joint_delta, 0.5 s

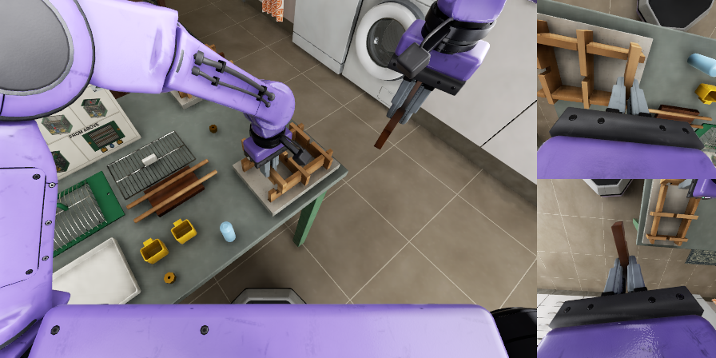R joints 155 49 47 112 -16 -107 118, 420 -220 329, 0 0 -100, 60 80 0, 11. L joints 141 -12 32 100 -4 -48 96, 445 0 112, 0 0 -100, -61 79 -1, 11. Torso joints 714. Base. Head 0 60. Camera 117 0 632, 50 0 -87, 0 -100 0

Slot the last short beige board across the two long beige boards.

R500500500500500500500489 L488488493497496512499489 B500500500
